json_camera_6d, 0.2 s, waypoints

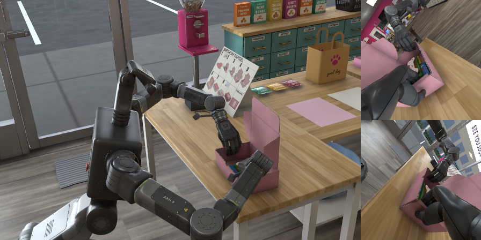R 262 237 1548, 25 73 63, -35 -54 76, 4, tips 15 36 125, 21 54 126, 5 55 125, -11 56 121, -26 57 108. L 206 141 1763, 18 89 41, -32 -34 88, 5, tips 15 -39 122, 21 -59 124, 4 -60 124, -12 -64 121, -28 -61 109. Base. Camera 1738, -5 -89 -45
{"right": {"position": [0.262, 0.237, 1.548], "rotation": [-0.903, 0.411, -0.123, -0.350, -0.542, 0.764], "gripper": 0.004, "thumb": [0.015, 0.036, 0.125], "index": [0.021, 0.054, 0.126], "middle": [0.005, 0.055, 0.125], "ring": [-0.011, 0.056, 0.121], "little": [-0.026, 0.057, 0.108]}, "left": {"position": [0.206, 0.141, 1.763], "rotation": [-0.929, 0.290, -0.229, -0.325, -0.344, 0.881], "gripper": 0.005, "thumb": [0.015, -0.039, 0.122], "index": [0.021, -0.059, 0.124], "middle": [0.004, -0.060, 0.124], "ring": [-0.012, -0.064, 0.121], "little": [-0.028, -0.061, 0.109]}, "base": [0.000, 0.000, 0.000]}

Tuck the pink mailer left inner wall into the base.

{"right": {"position": [0.261, 0.244, 1.551], "rotation": [-0.907, 0.402, -0.125, -0.347, -0.544, 0.764], "gripper": 0.000, "thumb": [0.021, 0.068, 0.110], "index": [0.019, 0.034, 0.117], "middle": [0.005, 0.047, 0.121], "ring": [-0.012, 0.053, 0.120], "little": [-0.025, 0.054, 0.107]}, "left": {"position": [0.206, 0.143, 1.762], "rotation": [-0.930, 0.289, -0.229, -0.324, -0.343, 0.882], "gripper": 0.000, "thumb": [0.018, -0.058, 0.114], "index": [0.020, -0.051, 0.121], "middle": [0.004, -0.056, 0.122], "ring": [-0.012, -0.062, 0.121], "little": [-0.027, -0.060, 0.109]}, "base": [0.000, 0.000, 0.000]}
